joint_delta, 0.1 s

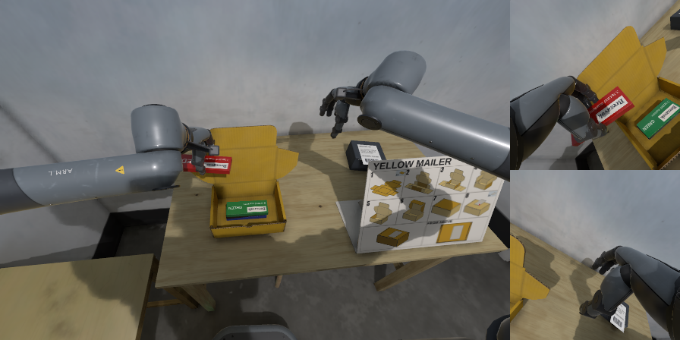R joints 48 78 -44 120 56 -62 59, 616 -229 313, 9 11 -99, 100 2 9, 73, tips 17 2 123, 28 91 124, 6 92 125, -17 91 121. L joints 57 73 -64 137 42 -73 76, 518 121 265, 4 1 -100, -99 13 -4, 43, tips 17 -17 124, 26 -76 125, 6 -76 125, -15 -76 121. Torso joints 697. Base. Head -2 49. Camera 128 -2 670, 66 -2 -75, -3 -100 0

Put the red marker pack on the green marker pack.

R507458487466498509498501t500500500i500500500m500500500r500500500 L495405432484387429600485t504461487i499521495m500513497r499504500 B500500500 E501500
